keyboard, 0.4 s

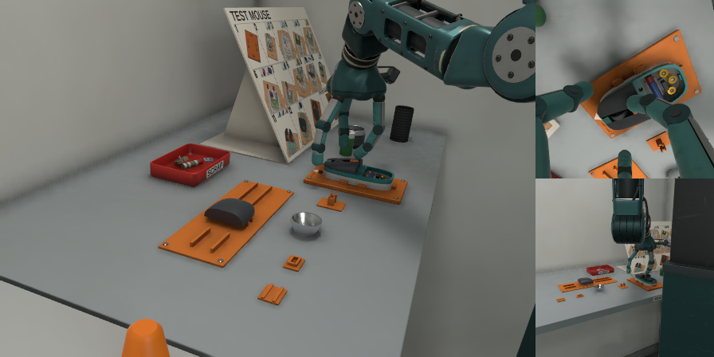R 167 250 782, 8 100 -3, 12 -4 -99, 75, tips 0 -46 152, 10 6 153, -68 39 153. Base. Camera 307, 3 38 93, 100 -8 0

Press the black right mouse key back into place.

> a15 r3 s2 x2 index -1 -1 0
